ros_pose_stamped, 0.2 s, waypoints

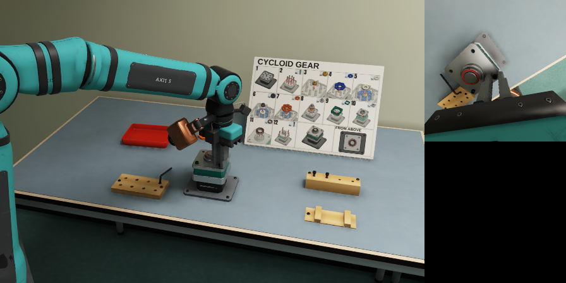R 504 -421 112, 0 0 -100, -52 -85 0, 14. Camera -499 -557 749, 86 14 -49, 15 -99 -1
pose: {position: {x: 0.5043, y: -0.4213, z: 0.1123}, orientation: {x: 0.963, y: -0.270, z: -0.002, w: 0.000}}
gripper: {position: 0.0140}

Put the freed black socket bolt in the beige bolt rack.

pose: {position: {x: 0.5046, y: -0.4213, z: 0.1128}, orientation: {x: 0.963, y: -0.270, z: -0.002, w: 0.000}}
gripper: {position: 0.0000}
